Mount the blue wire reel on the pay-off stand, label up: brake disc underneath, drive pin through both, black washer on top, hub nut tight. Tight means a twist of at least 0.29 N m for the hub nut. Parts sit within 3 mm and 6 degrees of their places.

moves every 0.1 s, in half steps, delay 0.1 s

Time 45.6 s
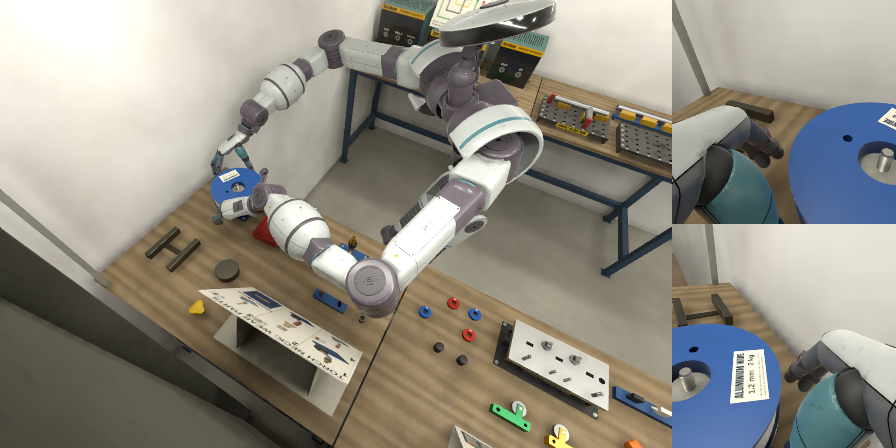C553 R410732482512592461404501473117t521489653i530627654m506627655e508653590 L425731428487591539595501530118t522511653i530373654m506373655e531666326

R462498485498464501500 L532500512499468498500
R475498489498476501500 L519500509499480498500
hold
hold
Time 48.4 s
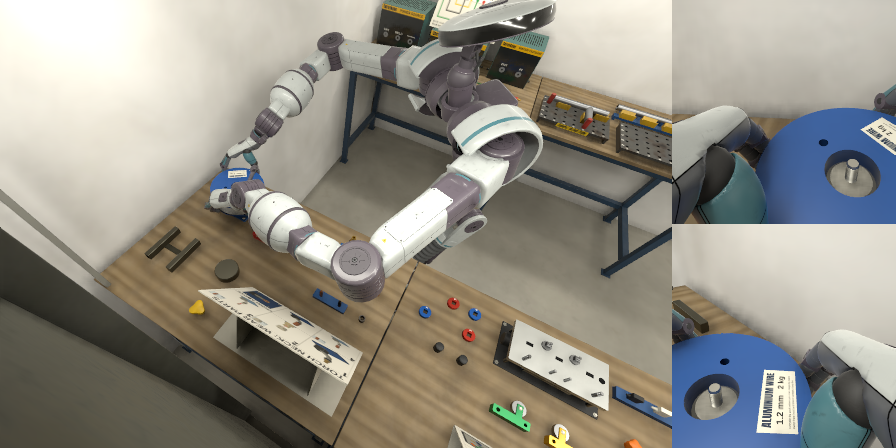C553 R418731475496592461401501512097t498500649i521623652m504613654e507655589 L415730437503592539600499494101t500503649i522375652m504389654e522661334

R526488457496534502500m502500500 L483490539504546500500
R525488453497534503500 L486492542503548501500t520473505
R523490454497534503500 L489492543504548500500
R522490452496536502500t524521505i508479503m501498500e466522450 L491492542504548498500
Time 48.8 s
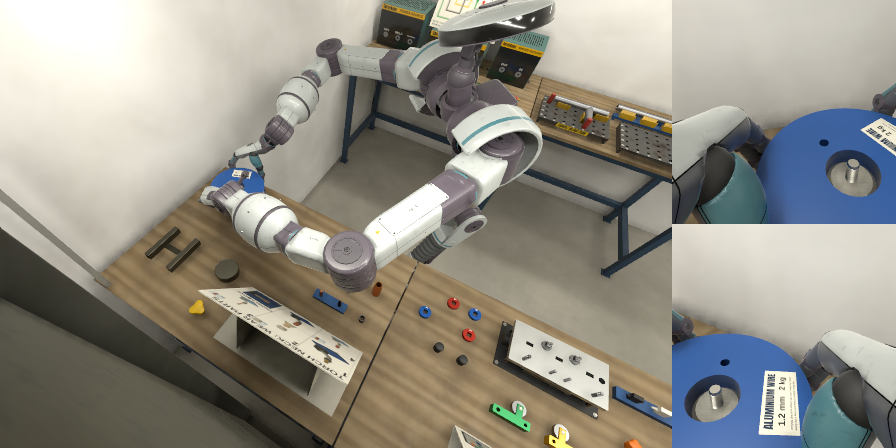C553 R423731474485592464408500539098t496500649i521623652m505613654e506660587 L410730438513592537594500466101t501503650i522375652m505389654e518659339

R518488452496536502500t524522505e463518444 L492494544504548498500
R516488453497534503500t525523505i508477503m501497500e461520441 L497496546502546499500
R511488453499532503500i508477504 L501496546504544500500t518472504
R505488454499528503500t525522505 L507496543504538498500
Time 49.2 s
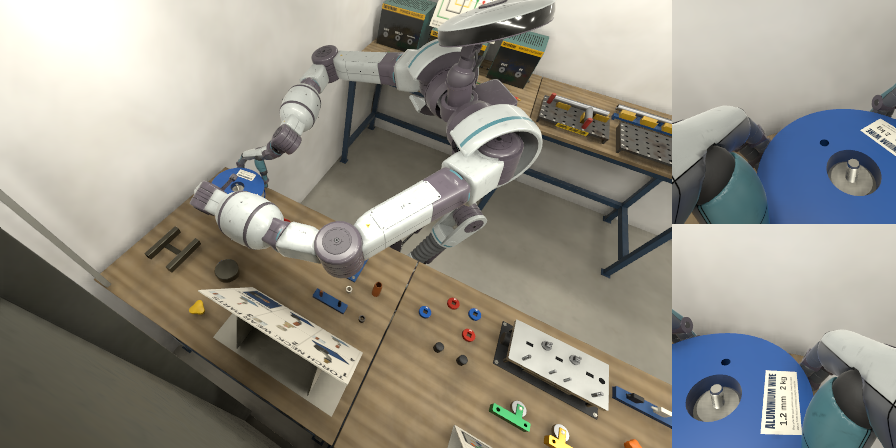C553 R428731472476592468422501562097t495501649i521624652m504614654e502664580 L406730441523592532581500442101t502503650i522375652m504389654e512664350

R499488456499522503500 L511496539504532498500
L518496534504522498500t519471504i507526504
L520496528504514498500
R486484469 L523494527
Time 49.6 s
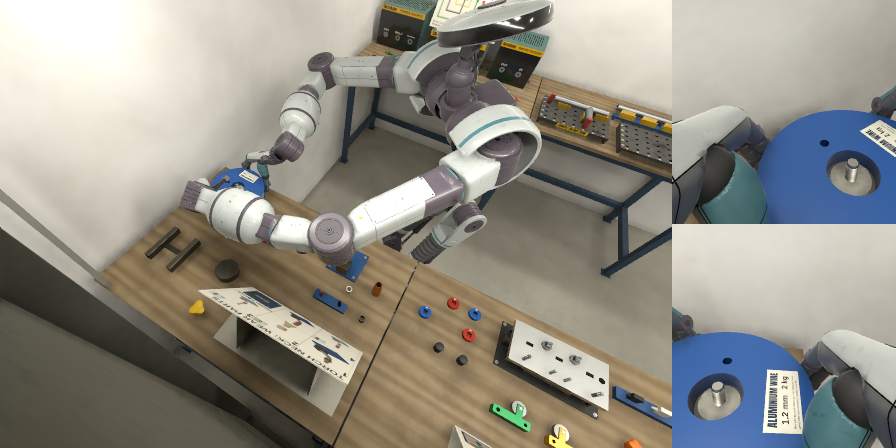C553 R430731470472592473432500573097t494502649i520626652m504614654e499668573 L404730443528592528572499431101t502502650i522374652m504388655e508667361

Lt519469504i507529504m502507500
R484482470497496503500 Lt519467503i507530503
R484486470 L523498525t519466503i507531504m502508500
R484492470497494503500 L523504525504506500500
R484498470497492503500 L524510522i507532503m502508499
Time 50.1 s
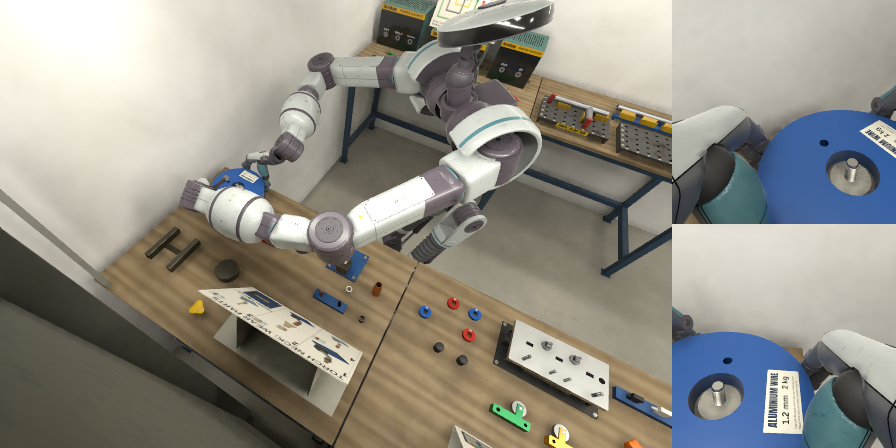C553 R431732470472592473432501574097t494503649i520626652m504614654e499668573 L404730443528592527572499430100t501501650i521374652m504387655e508666361

R484500470 L522514523t520466503
R484502470 L522516523506506499500
R484502470 L522514523
R492500477 L511512515
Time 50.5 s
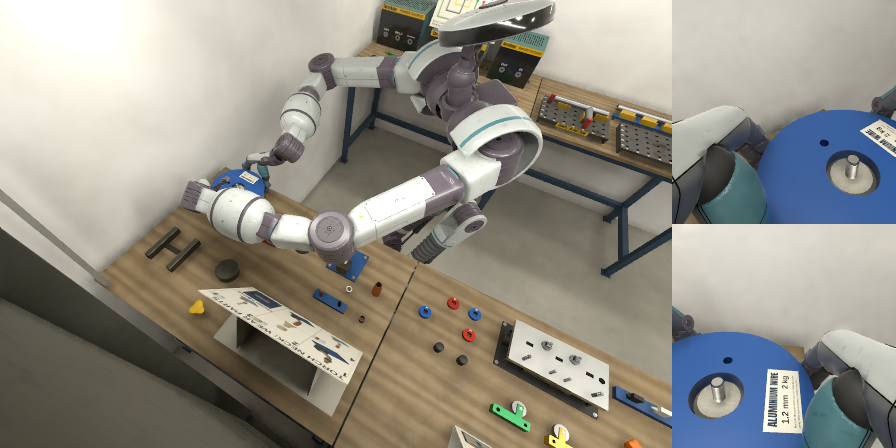C553 R431733470472592472432501573097t495503649i520626652m504615654e499669573 L404731443527592527572499431099t501501650i522374652m504388654e508667361

R506494493e503494507 L496506502
R518492509t512510504i504487503m501498500e513490523 L478502486t509484503i503515503m501503500
R529492524500496504500t494500499i498500500m499501500e520490535 L466500474t497502499i497498500m499495501
R530482530502494504500t490499497i497503499m499504500e525486539 L469490472503500501500i497491498
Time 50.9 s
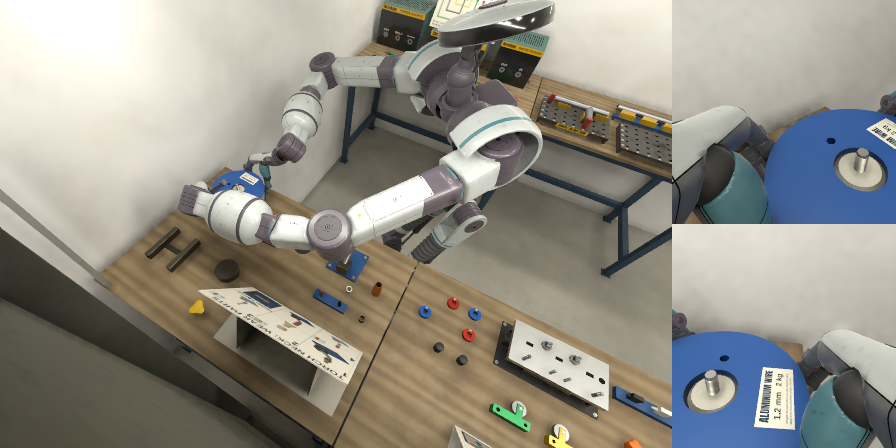C553 R433734472471591471430501572091t505506652i524622653m505612654e502668577 L401733440529592528571500430078t509487653i525386655m506393654e506668368

R521470532501492502500t490494497i497507498e523478540 L479472470500494500500t497516498i498488498m499492500
R504444527500488500500t509491501i503504500m501507500e519464542 L490442474500490500500t508513501i503494500m500488500
R496422524499484498500t518490503i505503501m501508500e520452544 L502420475500484500500t514509502i505499502m501489500e513458432
R490406522500480500500t519492503i503499502e521446545 L509408476501480502500t513504502i506502502e518450421
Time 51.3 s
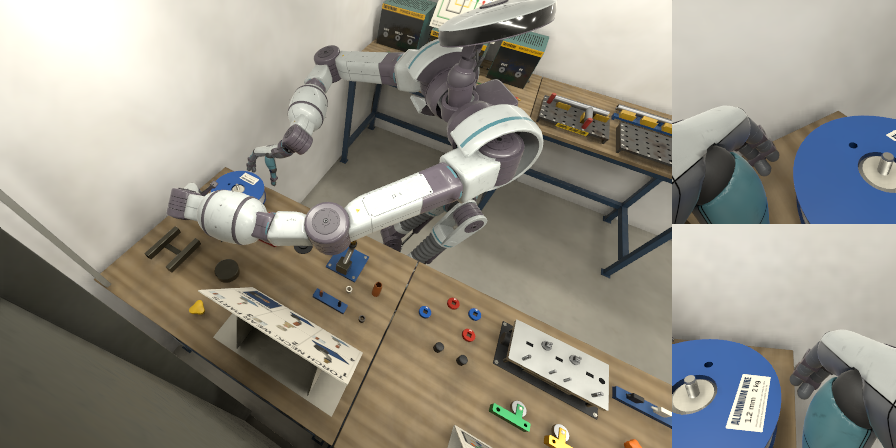C553 R437728477472591470427500568100t497501649i522627652m504617654e505664583 L397727436528591530573500432105t506503651i523373653m504384655e505665366

R488402521500480500500t514495502i505497502m501504500e521446541 L510402478501480502500t509500501i504504501e521446426
R490418516500482500500t509498501i504496501m501501500e517456532 L510420484500484500500t505499500
R488438512500486500500i504497501e513468523 L508440490500488500500t503500500i501501500
R488460508t503500501 L506462493500492500500
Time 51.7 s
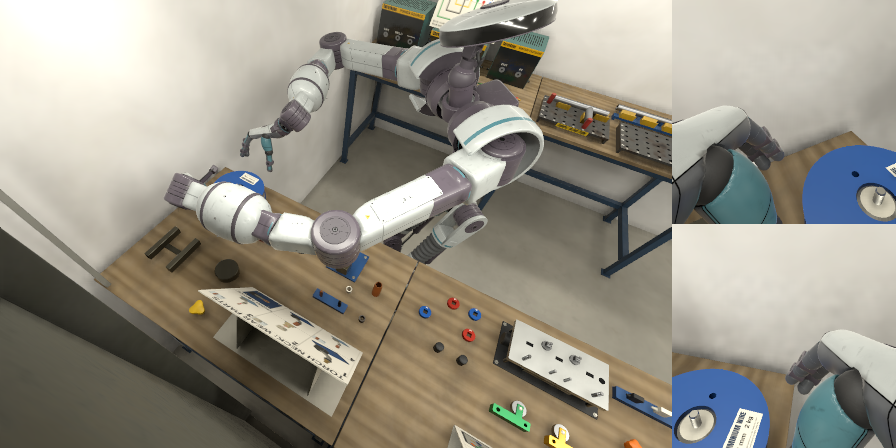C553 R435710481476591467419500558111t518492653i528625654m505623654e509654591 L399710432523592533582500442111t519507653i529376655m505376655e509655352

L500480496t501501500
Rt501500500i500499500 Lt501500500
Rt501501500
hold
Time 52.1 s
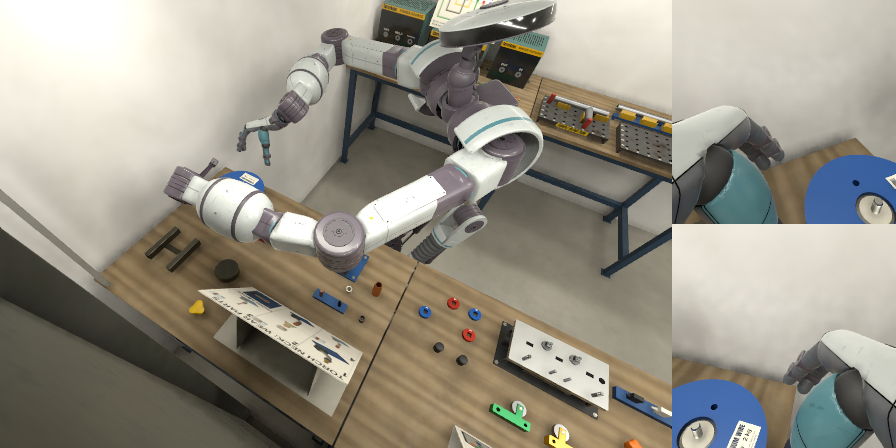C553 R434705482477591466417500555111t520492653i530624655m506623654e510652593 L400705431522592534584500445111t521508653i530376655m505376655e510653349

R501498502
hold
hold
R500498500 L503498501
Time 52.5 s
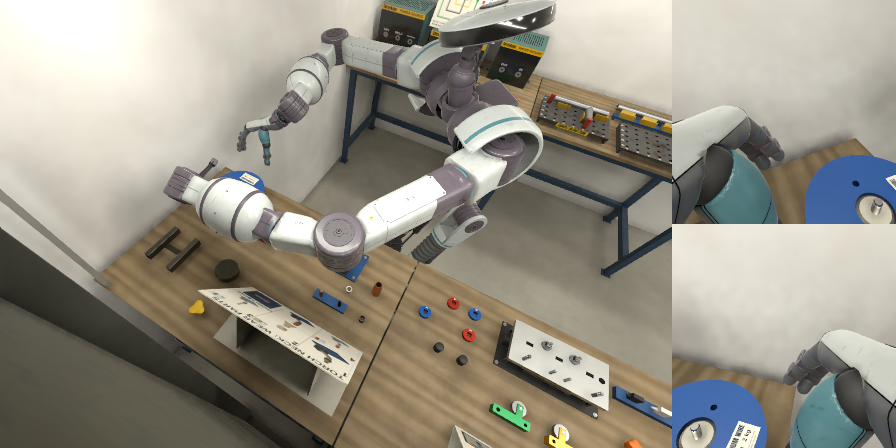C553 R434705482477591466417500556110t521493653i530623655m506623654e510652593 L399705431522592534584500445111t521508653i530376655m505376655e510653349

hold
L500498500
hold
hold
B500500501
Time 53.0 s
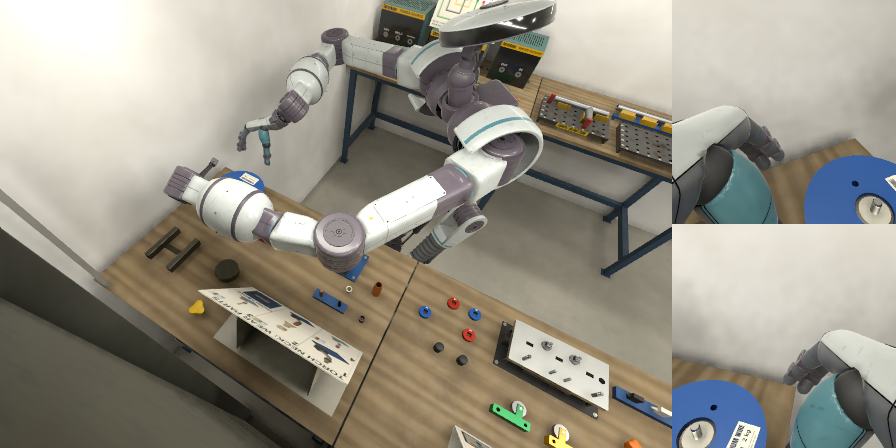C553 R434705482477591466417500556110t521493653i530623655m506623654e510652593 L400704431522592534584500445111t521508653i530376655m505376655e510652349

B499498509
B498495524
B497492541
R502498499 B496490556
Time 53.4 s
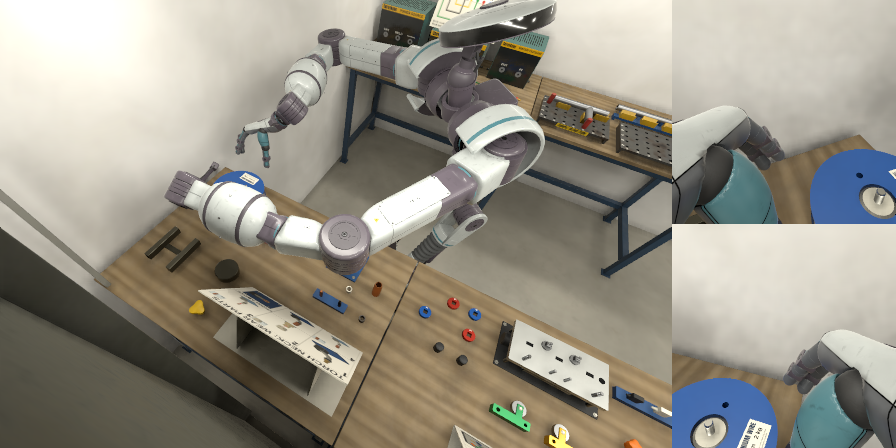C553 R433705476478591465415500552110t521493653i530623655m506623654e507652591 L401705423521592534586500448111t521508653i530376655m505376655e514652347

B495488567
B494487573
B494486573
B495487569
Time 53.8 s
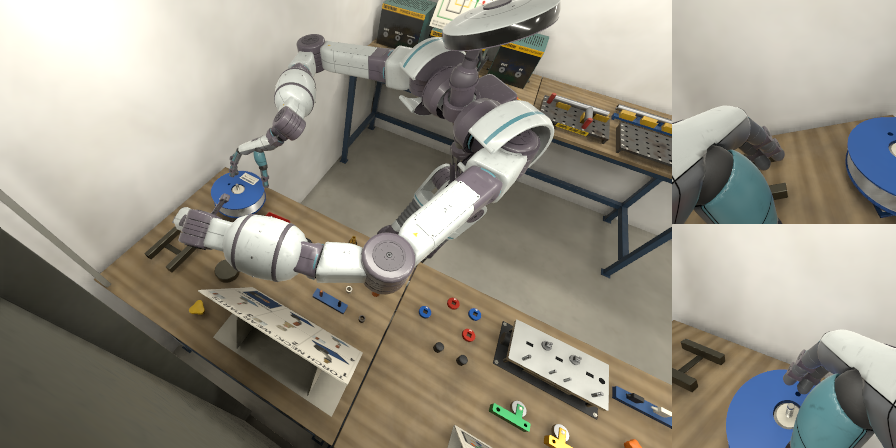C553 R435705446485591462406500535110t521493653i530623655m506623654e487652574 L413705388514592538594500466111t521508653i530376655m505376655e536652335

B496489560
B497491547
B497494531
B499498514
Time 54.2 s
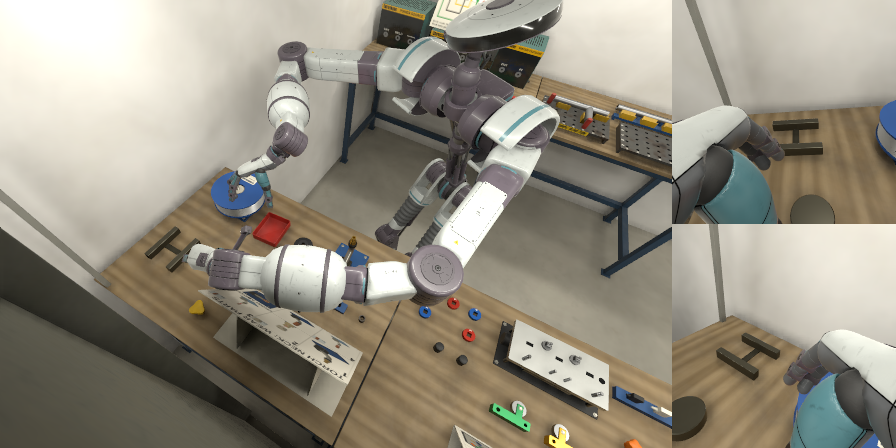C553 R440705422492591460402500520110t521493653i530623655m506623654e470652555 L428705362507591540598500481111t521508653i530376655m505376655e560653328

hold
hold
R500502500499498498500
hold
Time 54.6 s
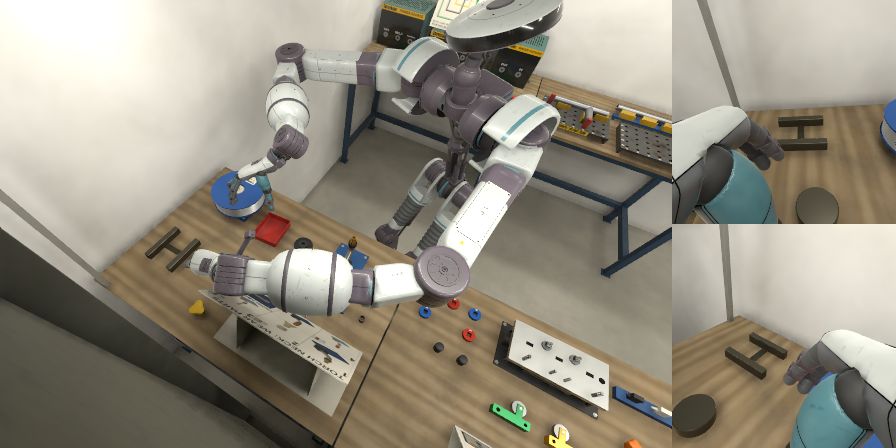C553 R441705420493591460402500518110t521493653i530623655m506623654e468652552 L429705360507592540598500482111t521508653i530376655m505376655e564653327

hold
R500498500
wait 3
Rm500499500
Rt501498500i498502500m500482498
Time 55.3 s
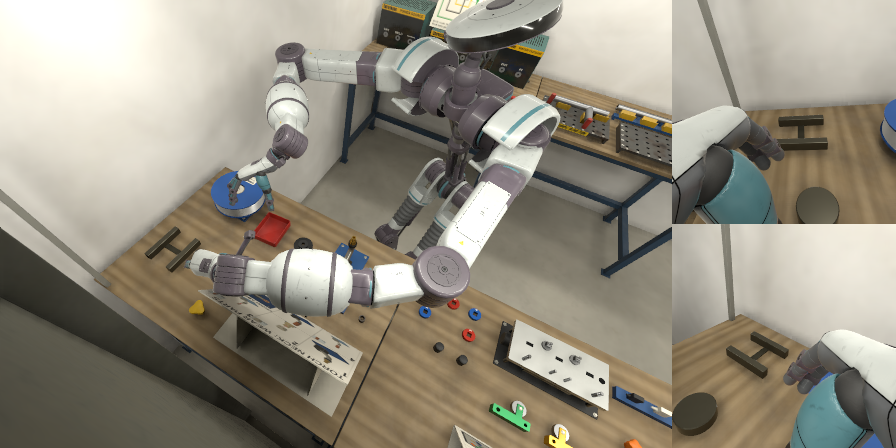C553 R441705420493591460402500518110t521493653i530623655m506623654e468652553 L430704360507592540598500482111t521508653i530376655m505376655e564652327

Rt501496499i495504499m501449480
Rt501495499i493505498m502436453
Rt500495498i494504498m502453445
Rt500497499m502480459
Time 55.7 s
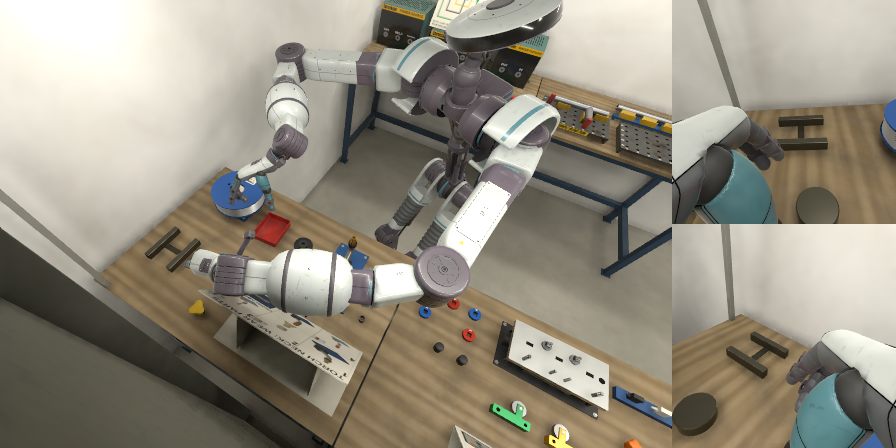C553 R441705420493591460402500518087t522488652i524628653m507564623e468652553 L430704360507592540598500482111t521508653i530376655m505376655e564652327

hold
Rm501499494
hold
R502500499t500506502i500493502
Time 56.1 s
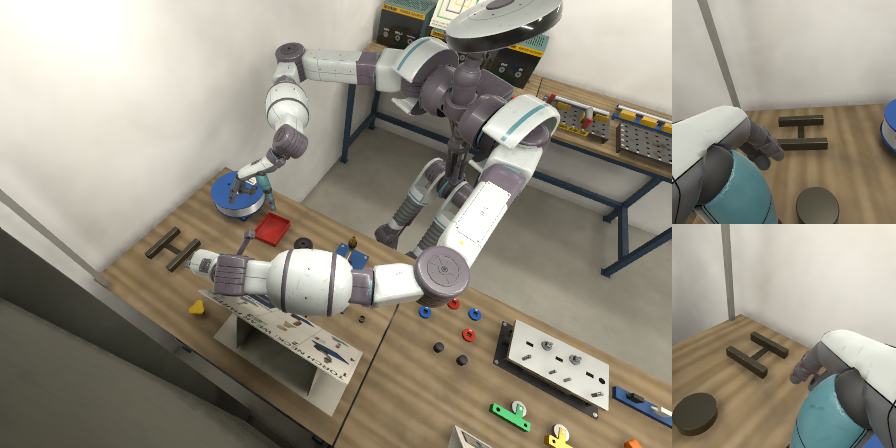C553 R441705420493591460402500518085t522486652i522629653m509555594e468652553 L430704360507592540598500482111t521508653i530376655m505376655e564652327

R515502493504490500500t500510502i500488502 L515490493496494502500
R533506487511476499500t500513501i500486502 L533476485493488503500
R554508479516464501500t500512500i500488500 L551462476489482505500
R568512475519456502500t499509500i499489500 L562454476487480506500
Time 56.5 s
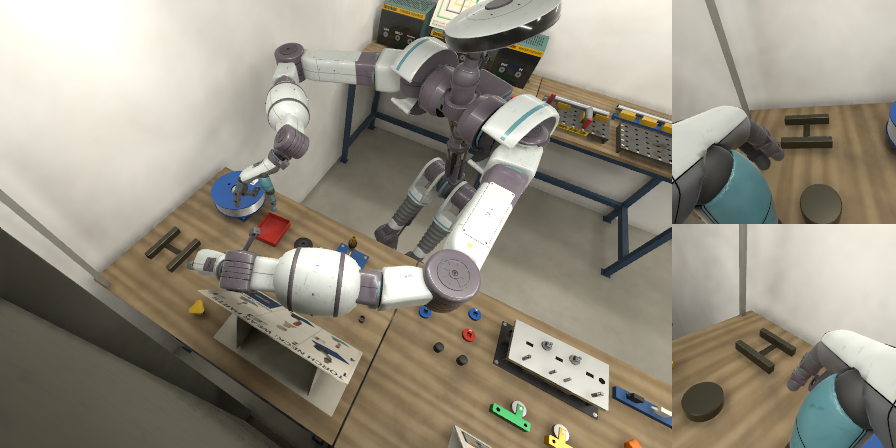C553 R445706419497593464400500507067t522498654i522616655m509555593e468651552 L433702358504593537599501487111t521508653i530376655m505376655e568650324

R574514474521452503500t499509500i499489500e492488482 L568450475485478507500
R574514474522450505500t500510500i500489494e490486478 L570450474485476505500
R574514474521450508500t501510496i502489488e490490474 L571452472484476503500
R576520474519450509500t501510490i503490483e489496472 L572454469484476503500
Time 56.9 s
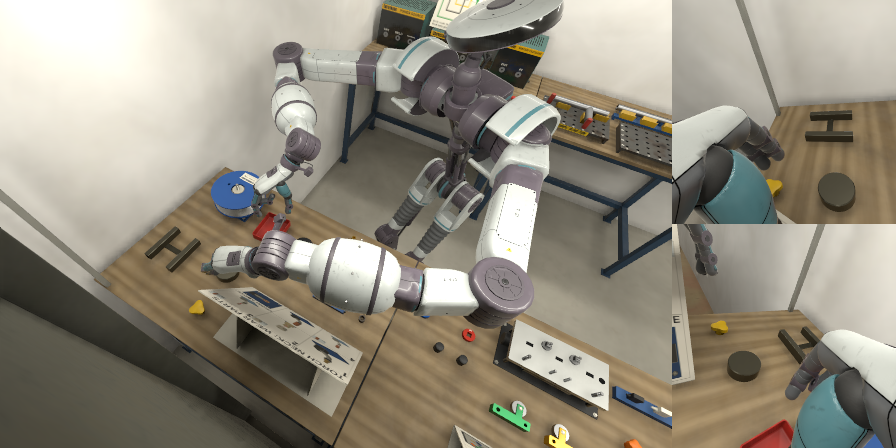C553 R460708414503598478404497474048t521509653i522601652m509555593e466650548 L447692352494596526600505504111t521508653i530376655m505376655e585640313

R578530473518448511500t502510485i501497492e489502467 L573456468484476503500
R579542475518450511500t502508484i501497492e490508465 L573460468481474502500
R569558477514456511500e493518466 L573462466480474500500
R552578480511464510500t500502498i500498499m500500499e496530467 L571466467482476499500
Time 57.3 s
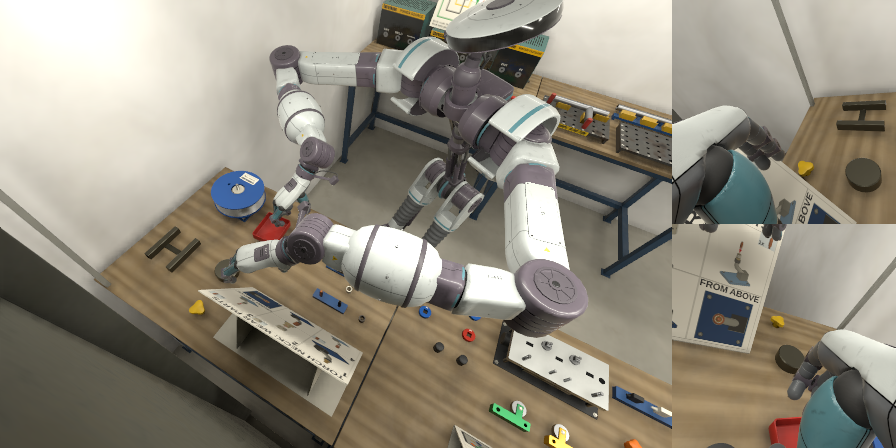C553 R476715410500600492419495441031t524522637i524594638m509555593e464650541 L461683345488599513597509521111t521508653i530376655m505376655e601631307

R536590488507476506500t500506499i501495499m500500497e500542476 L566480472484478499500
R520584491503486503500t500501498i500499499m499500500e504542485 L556482474484480499500
R509570496t500503500i501497498m500500499e507536492 L545488479486484498500
R504558500t500498498i500502499m500500501e506530495 L538492482488486497500
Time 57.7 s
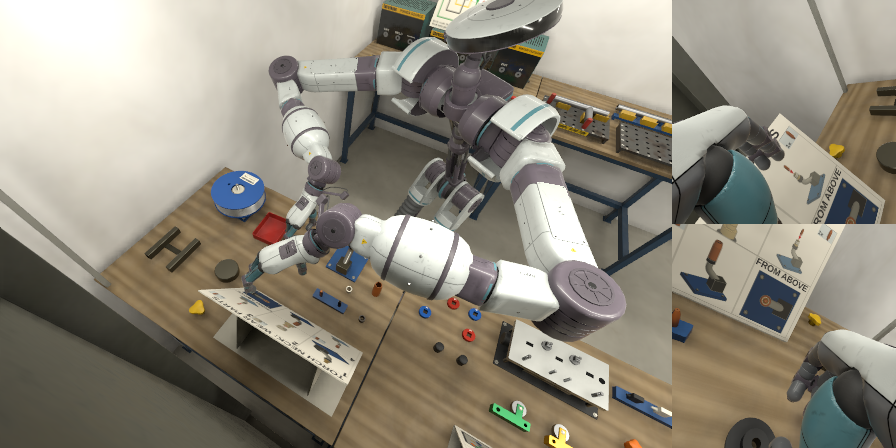C553 R483732407496600497429495429026t524526634i525590635m508555592e464657536 L474679339487599499593513534111t521508653i530376655m505376655e612626304

R500536500i500502500e504518498 L524496491
hold
R499500498498500501500 L500498500499500498500
R500500500 L500502500
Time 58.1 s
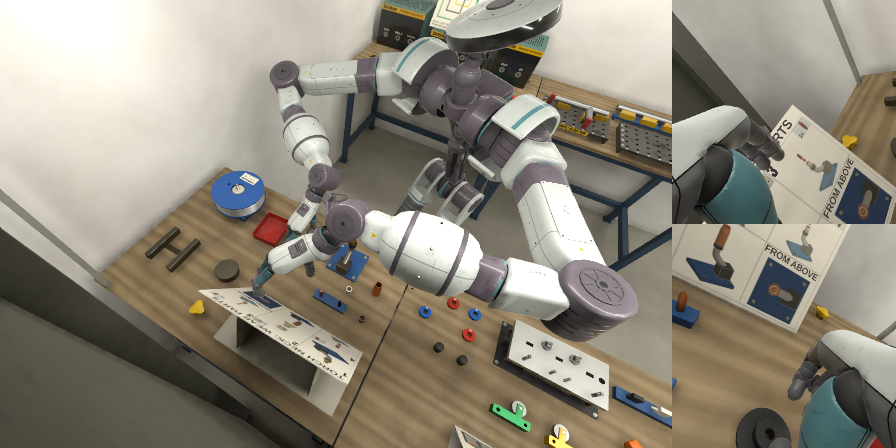C553 R483738407496600496429495429028t524524633i525592635m509555592e465661535 L479678337487599495591514538111t521508653i530376655m505376655e616625303

R501502502 L500502500
hold
hold
hold
L499502498
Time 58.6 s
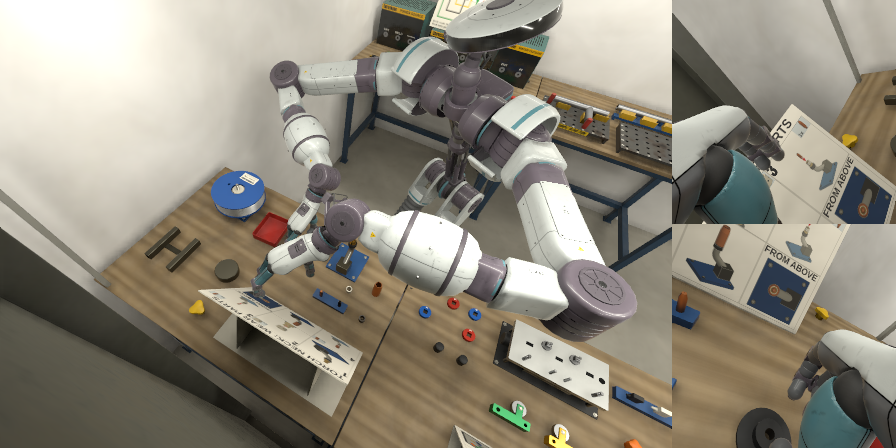C553 R483738407496600496429495429029t524524633i525592635m509555592e465661535 L479678337488599495591513538111t521508653i530376655m505376655e616625303

hold
hold
hold
R503518501
R503536503
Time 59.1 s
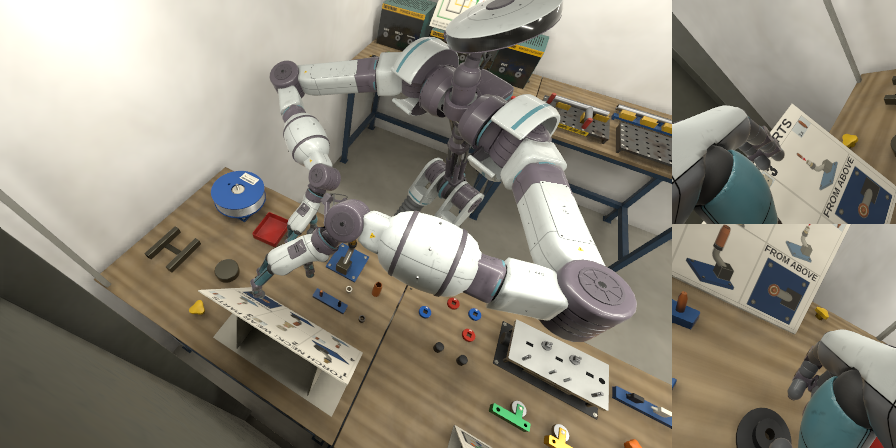C553 R483738407496600496429494429029t524524633i525592635m509555592e465661535 L479678337488599495591513538111t521508653i530376655m505376655e616625303

R503546503
R501536502
R501526502e502510495
R500516500
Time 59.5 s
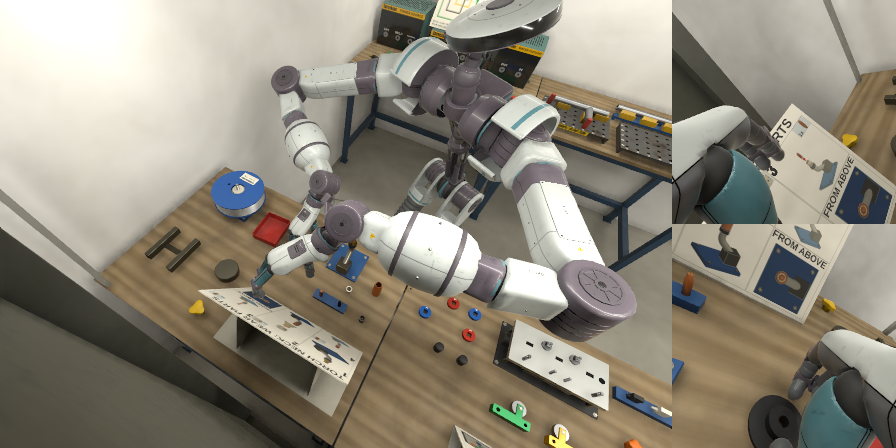C553 R483747408496600496429495429029t524524633i525592635m509555592e466666535 L479678337488599495591513538111t521508653i530376655m505376655e616625303

hold
hold
hold
Rt500503500i500496500
Rt500506500i501493500
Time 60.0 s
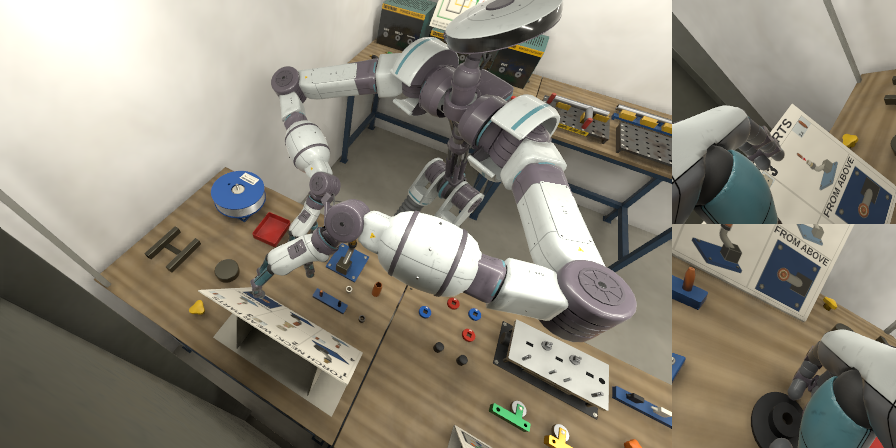C553 R483748408496600496429495429029t524524633i525592635m509555592e466666535 L479678337488599495591513538111t521508653i530376655m505376655e616625303

Rt500510500i501490500
Rt500511500i501489500
Rt500509500i501489500
Rt500499500i500498499
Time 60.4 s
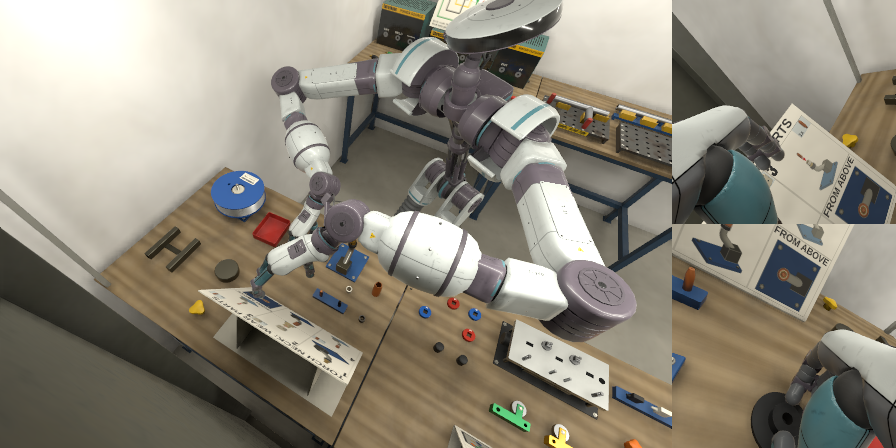C553 R483748408496600496429495429016t524532633i526583635m509555592e466666535 L479678337488599495591513538111t521508653i530376655m505376655e616625303

Rt501498499i501498498m500500499
Rt501498498m500500498
Rt501503499i501495499m500500497
Rt500504499
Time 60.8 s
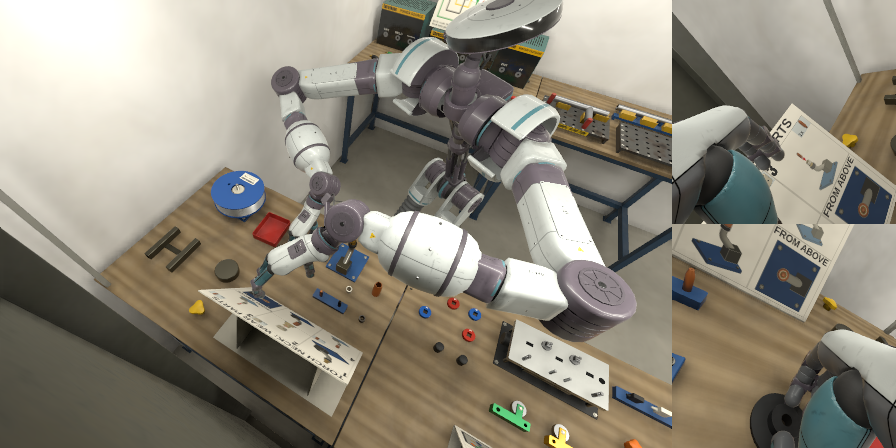C553 R483748408496600496429495429017t524531633i526581635m509555592e466666535 L479678337488599495591513538111t521508653i530376655m505376655e616625303

R500494500
R500486500
R500470500m500499499
R500450500
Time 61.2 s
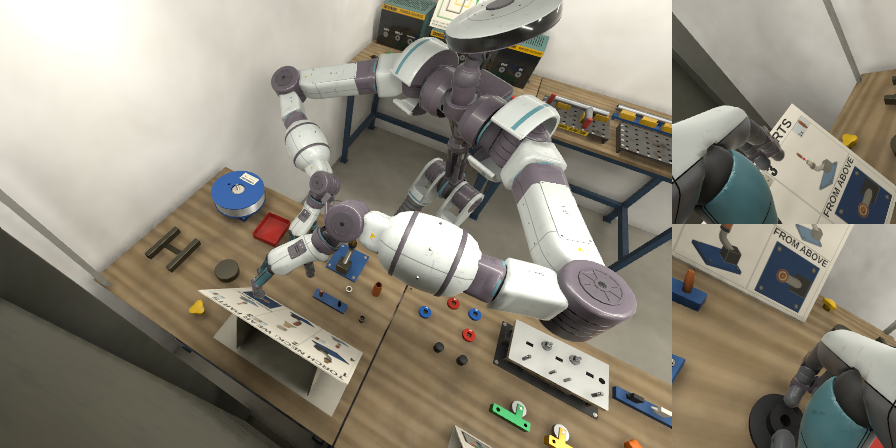C553 R484747408496600496429495429015t525532633i526581636m509555589e466666535 L479678337488599495591513538111t521508653i530376655m505376655e616625303

R498432501t500503498i501494497m500500498e493462503
R501416502e491452504
R497404503500502500500t500504498i501493497e490446507
R491398509502504499500e492446512
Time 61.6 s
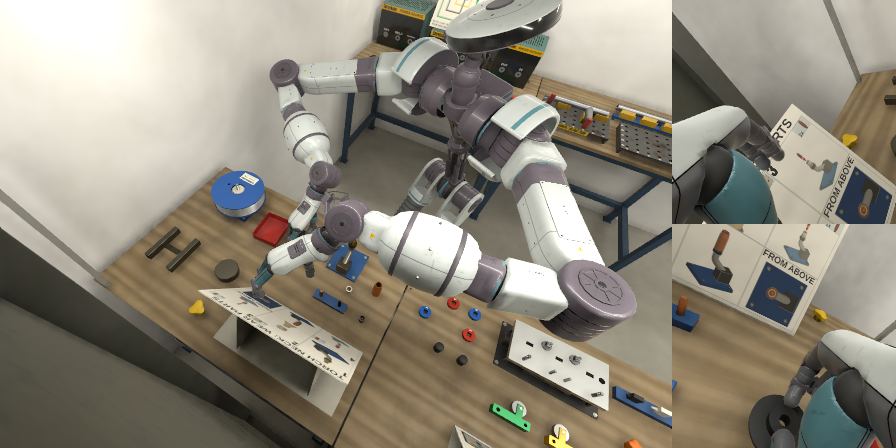C553 R483734408496600496429494429015t525533634i526581636m509554588e464659536 L479678337488599495591513538111t521508653i530376655m505376655e616625303

R475414518502510499500t500505498i501492497m500500499e497452521
R458444533502516499500e504466531
R459478535502518499500t500507497i501491496m500500498e505484531
R474494521
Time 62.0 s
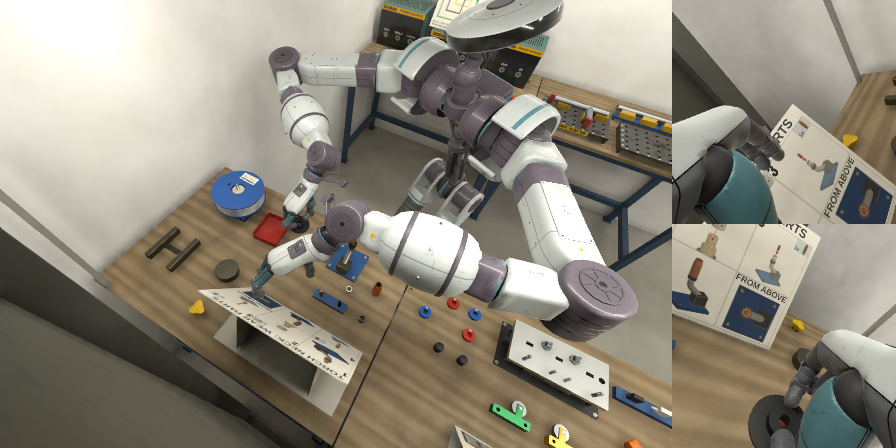C553 R479717411496600496425495434015t525532634i526581636m509555587e464650541 L479678337488599495591513538111t521508653i530376655m505376655e616625303

Rt500509496i502488495
hold
Rt500511496i502487495m500500499
hold
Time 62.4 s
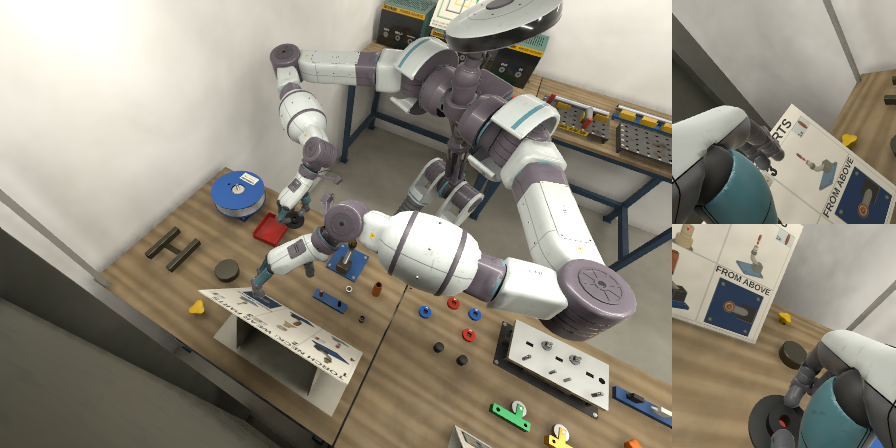C553 R476716414496600497422495438015t525532634i526581636m509555585e464649543 L479678337488599495591513538111t521508653i530376655m505376655e616625303

Rt501512495m500500498
R499500498i503486494
hold
R499500498t501514494i503485493m500500499 L500500500
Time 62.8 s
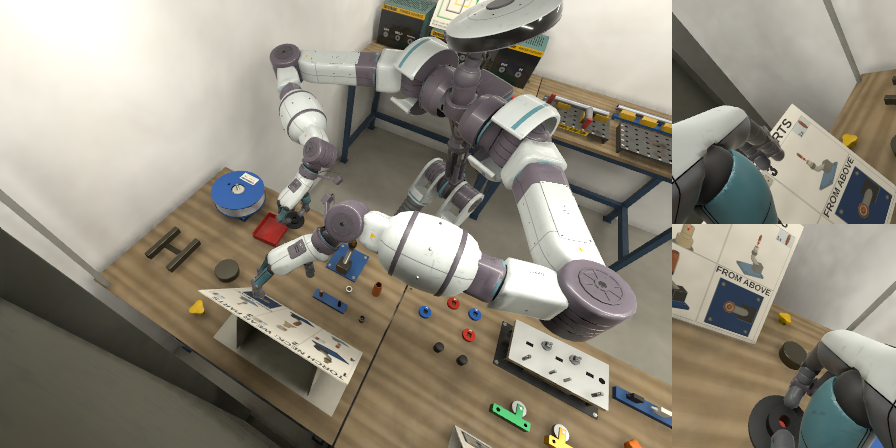C553 R476716414496600497422495438015t524532634i526581636m509555583e464649542 L479678337488599495591513538111t521508653i530376655m505376655e616625303

hold
hold
R479488516498510501500t501515493i502484492m500500499
R454476534500518500500
